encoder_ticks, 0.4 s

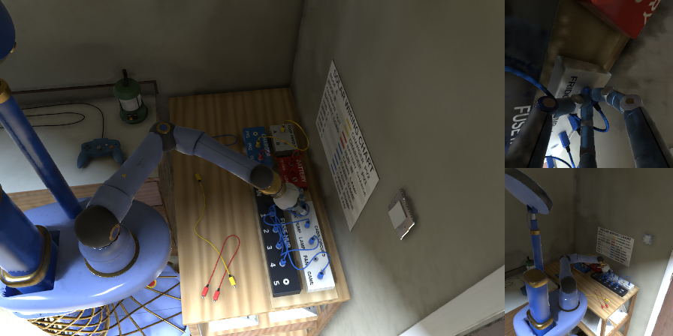R joints -63 89 -83 100 -67 -53 140, 673 109 850, 59 -5 -80, 80 -7 59, 5, tips 0 -5 143, 12 4 146, -12 4 146. Torso joints 528. Base. Camera 350 -536 2098, 12 55 -83, 99 -15 4
1331,3062,1100,3181,1284,1442,3640,5,0,-5,143,12,4,146,-12,4,146,528,0,0,2048

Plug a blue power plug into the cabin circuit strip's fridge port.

1375,2979,1042,3123,1082,1291,3709,68,0,-41,146,36,22,147,-37,22,146,530,0,0,2048
